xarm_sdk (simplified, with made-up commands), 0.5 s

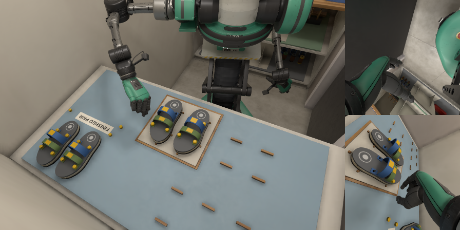R 485 -335 952, 28 -19 -94, 56 83 0, 13, tips 15 27 124, 15 67 125, 7 44 74, -10 40 66, -21 39 60. L 11 275 653, -77 -19 -61, -25 -78 57, 96, tips 15 12 123, 21 -106 124, 4 -106 125, -13 -107 122, -28 -104 102. Base. Camera 925 -57 1596, -55 -19 -81, -18 98 -10
right.set_servo_cartesian([485.0, -334.5, 952.2, 180.0, 19.9, 146.2])
right.set_gripper_position(112)
right.move_thumb(14.8, 27.4, 124.1)
right.move_index(15.0, 66.5, 125.4)
right.move_middle(6.6, 43.7, 74.1)
right.move_ring(-10.4, 40.4, 65.7)
right.move_little(-21.2, 39.1, 59.6)
left.set_servo_cartesian([11.4, 275.1, 652.6, 137.2, 33.6, -45.1])
left.set_gripper_position(850)
left.move_thumb(15.1, 12.0, 123.1)
left.move_index(21.1, -105.7, 124.2)
left.move_middle(4.0, -106.2, 125.3)
left.move_ring(-12.5, -106.9, 121.5)
left.move_little(-28.1, -104.4, 102.2)
base.move(0.0, 0.0, 0.0)

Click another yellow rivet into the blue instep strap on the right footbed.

right.set_servo_cartesian([504.9, -413.8, 907.2, 180.1, 20.0, 141.6])
right.set_gripper_position(111)
right.move_thumb(15.0, 27.7, 124.1)
right.move_index(14.7, 65.7, 125.4)
right.move_middle(6.5, 43.8, 74.2)
right.move_ring(-10.4, 40.7, 65.0)
right.move_little(-21.1, 39.1, 59.1)
left.set_servo_cartesian([11.5, 275.1, 652.6, 137.2, 33.6, -45.1])
base.move(-0.1, -0.2, 0.0)
